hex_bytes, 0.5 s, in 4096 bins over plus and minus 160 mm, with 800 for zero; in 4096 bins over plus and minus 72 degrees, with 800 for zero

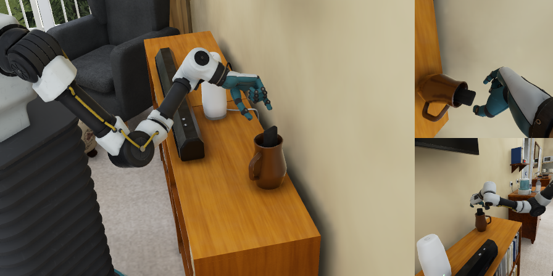R 96 752 1290, 47 68 -57, 77 0 64, 41, tips 15 9 125, 15 86 126, 7 43 74, -10 41 66, -21 39 60. Camera 983, -4 54 84, 100 7 0

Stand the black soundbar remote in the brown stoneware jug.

6EB7FA588800800800830800800800800818800800800800800800800800800800
